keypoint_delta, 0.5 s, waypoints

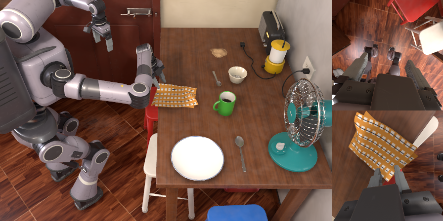R -30 1076 1152, 33 94 0, -72 25 -65, 33. L -318 961 1317, 0 100 0, 70 0 -71, 94. Camera 1166, 0 75 67, 100 0 0

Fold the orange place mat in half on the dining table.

R430517466570450482538497524 L500500500
